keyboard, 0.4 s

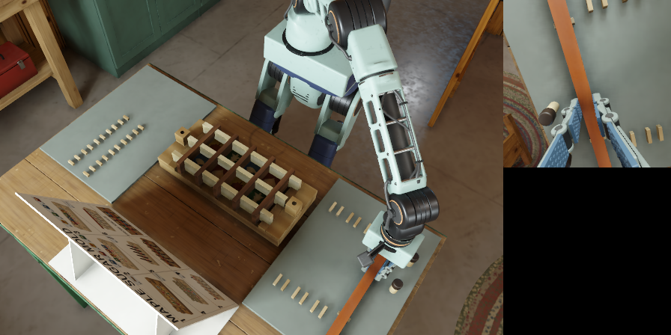R 284 960 388, 0 100 0, -80 0 61, 21. Base. Camera 999, 1 82 57, 100 -1 0

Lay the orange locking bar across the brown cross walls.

> a11 r25 w9 e3 x8
